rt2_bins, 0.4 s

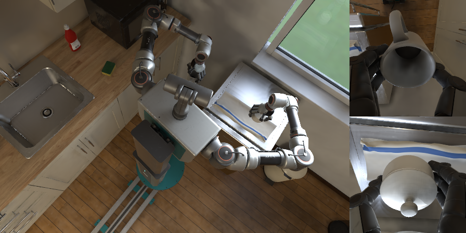R 551 -289 163, 0 0 -100, -26 96 0, 80, tips 0 -49 145, 23 43 147, 0 49 147, -23 43 147. L 451 192 194, -4 1 -100, 3 100 1, 71, tips 0 44 145, 23 -42 147, 0 -44 147, -23 -33 147. Base. Camera -300 -181 1454, 33 19 -93, 69 -71 10

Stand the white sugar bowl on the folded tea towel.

0 141 116 116 128 128 128 123 128 128 128 128 128 128 128 128 128 128 128 128 159 60 116 128 128 128 141 128 128 128 128 128 128 128 128 128 128 128 128 128 128 128
